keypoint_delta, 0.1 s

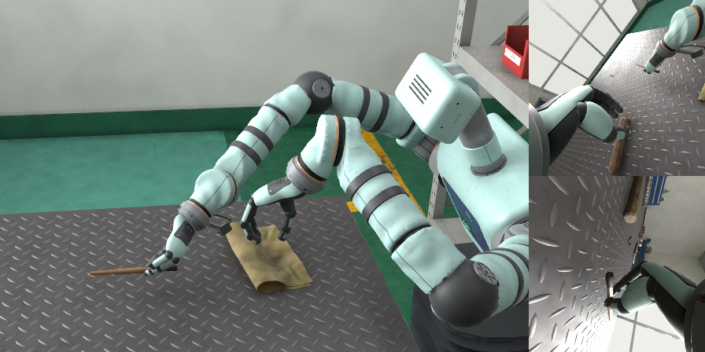R -194 860 1211, -73 68 1, -4 -4 -100, 1, tips 12 28 104, 14 46 106, 6 37 57. L 28 675 1055, 1 100 0, 100 -1 -2, 26, tips 13 -20 104, 18 -59 105, 3 -58 106. Camera 913, 1 47 88, 100 -3 0

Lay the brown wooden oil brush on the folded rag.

R503497501501501496501501505t501506498i501494498m500500500 L500500500504500499495500500t500500500i500499500
